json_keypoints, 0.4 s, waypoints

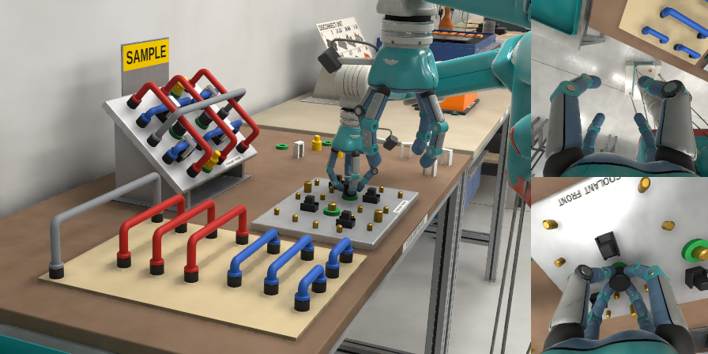R 394 -284 36, 0 0 -100, 100 7 0, 20, tips 0 -17 122, 17 0 122, 0 17 121, -17 0 122. L 398 299 255, 0 -1 -100, 71 -71 0, 70, tips 0 42 123, 41 0 123, 0 -41 123, -41 0 123. Base. Camera 543 1217 477, 1 -96 -27, -100 -2 3
{"right": {"points": [393.5, -284.4, 155.5, 373.7, -285.7, 35.4, 414.1, -282.8, 35.6], "thumb": [0.0, -16.6, 121.8], "index": [17.1, 0.0, 121.7], "middle": [0.0, 17.2, 121.4], "ring": [-16.6, 0.0, 122.0]}, "left": {"points": [398.4, 300.0, 374.7, 429.8, 267.4, 254.8, 366.4, 331.1, 254.5], "thumb": [0.0, 41.8, 123.2], "index": [41.5, 0.0, 123.2], "middle": [0.0, -41.5, 123.2], "ring": [-41.5, 0.0, 123.2]}, "base": [0.0, 0.0, 0.000]}

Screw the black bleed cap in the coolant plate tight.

{"right": {"points": [393.3, -284.1, 153.8, 380.7, -282.5, 33.8, 405.9, -286.2, 33.9], "thumb": [0.0, 2.4, 110.8], "index": [-11.0, -1.0, 102.6], "middle": [0.0, -9.7, 103.8], "ring": [10.4, -1.0, 105.0]}, "left": {"points": [398.5, 299.9, 374.6, 429.9, 267.3, 254.8, 366.6, 331.0, 254.5], "thumb": [0.0, 41.3, 123.5], "index": [42.1, 0.0, 122.8], "middle": [0.0, -42.1, 122.8], "ring": [-42.1, 0.0, 122.8]}}
